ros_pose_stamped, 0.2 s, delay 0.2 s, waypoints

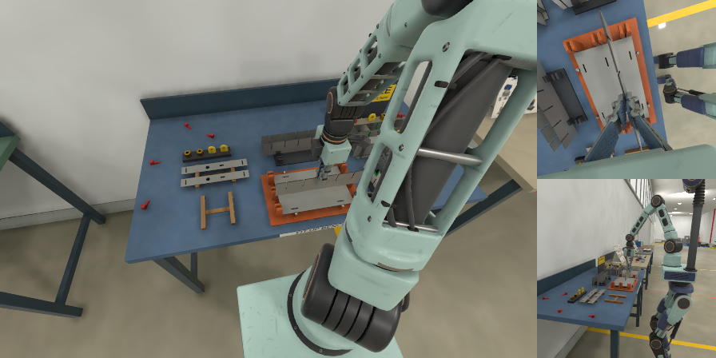R 383 -129 146, 1 0 -100, -100 1 -1, 3. Base. Camera -8 121 729, 58 -12 -81, -20 -98 0
pose: {position: {x: 0.3832, y: -0.1286, z: 0.1460}, orientation: {x: -0.703, y: 0.711, z: -0.006, w: 0.003}}
gripper: {position: 0.0025}
base: {forward: 0.0000, left: 0.0000, turn_left: 0.000}

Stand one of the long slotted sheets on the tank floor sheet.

pose: {position: {x: 0.3494, y: -0.1283, z: 0.1373}, orientation: {x: -0.700, y: 0.714, z: -0.003, w: 0.003}}
gripper: {position: 0.0008}
base: {forward: 0.0000, left: 0.0002, turn_left: 0.000}
